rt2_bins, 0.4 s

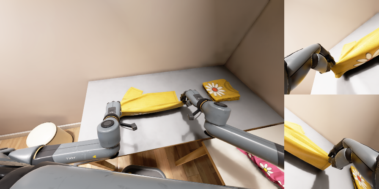R 511 -197 895, 33 9 -94, 90 27 34, 0, tips 18 45 120, 25 60 125, 6 59 125, -13 52 121. L 404 167 892, 32 10 -94, -90 -28 -34, 0, tips 14 -51 119, 24 -51 123, 6 -56 124, -13 -50 121. Base. Camera 126 8 1407, 62 7 -78, 11 -99 0

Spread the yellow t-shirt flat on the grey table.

0 100 120 99 126 135 128 255 128 128 128 128 128 128 128 128 128 128 128 128 100 120 99 125 134 128 255 128 128 128 128 128 128 128 128 128 128 128 128 128 128 128
